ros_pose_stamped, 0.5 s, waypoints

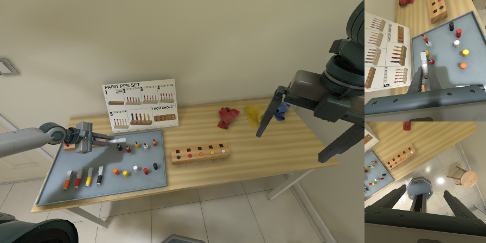R 394 -199 488, -1 0 -100, -34 -94 0, 128. L 521 460 135, 49 -36 -79, -86 -33 -38, 19. Base. Camera 132 16 808, 65 12 -75, 19 -98 0
right_pose: {position: {x: 0.3941, y: -0.1986, z: 0.4882}, orientation: {x: 0.985, y: -0.174, z: -0.003, w: 0.002}}
right_gripper: {position: 0.1280}
left_pose: {position: {x: 0.5212, y: 0.4595, z: 0.1350}, orientation: {x: -0.750, y: 0.579, z: -0.320, w: 0.006}}
left_gripper: {position: 0.0188}
base: {forward: 0.0000, left: 0.0000, turn_left: 0.000}

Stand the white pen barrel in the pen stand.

right_pose: {position: {x: 0.3937, y: -0.1988, z: 0.4883}, orientation: {x: 0.985, y: -0.174, z: -0.002, w: 0.002}}
left_pose: {position: {x: 0.5671, y: 0.2724, z: 0.1407}, orientation: {x: -0.586, y: 0.739, z: -0.269, w: 0.195}}
left_gripper: {position: 0.0000}
